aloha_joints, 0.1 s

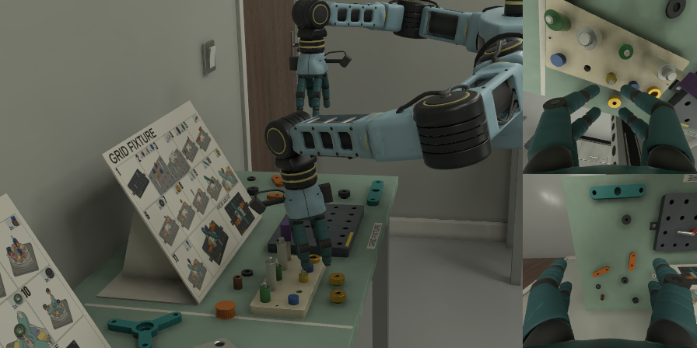R joints 96 45 -86 95 95 -97 -39, 497 -192 203, 0 0 -100, 0 100 0, 112, tips 19 -66 131, 19 66 131, -19 66 131, -19 -66 131. L joints 71 78 -83 112 -91 85 -34, 388 339 64, -13 -5 -99, 37 -93 0, 27, tips 19 22 131, 19 -21 131, -19 -21 131, -19 21 131. Torso joints 732. Base. Camera 124 1514 596, 27 -91 -30, -96 -27 -5
[1.244, 1.355, -1.452, 1.958, -1.596, 1.491, -0.592, 0.24, 0.019, 0.022, 0.131, 0.019, -0.021, 0.131, -0.019, -0.021, 0.131, -0.019, 0.021, 0.131, 1.672, 0.781, -1.509, 1.665, 1.655, -1.696, -0.680, 1.00, 0.019, -0.066, 0.131, 0.019, 0.066, 0.131, -0.019, 0.066, 0.131, -0.019, -0.066, 0.131, 0.732, 0.000, 0.000, 0.000]

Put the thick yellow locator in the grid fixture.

[1.241, 1.357, -1.453, 1.960, -1.599, 1.481, -0.592, 0.24, 0.019, 0.022, 0.130, 0.019, -0.022, 0.131, -0.019, -0.021, 0.131, -0.019, 0.021, 0.130, 1.672, 0.781, -1.509, 1.665, 1.655, -1.696, -0.681, 1.00, 0.019, -0.066, 0.131, 0.019, 0.066, 0.131, -0.019, 0.066, 0.131, -0.019, -0.066, 0.131, 0.732, 0.000, 0.000, 0.000]
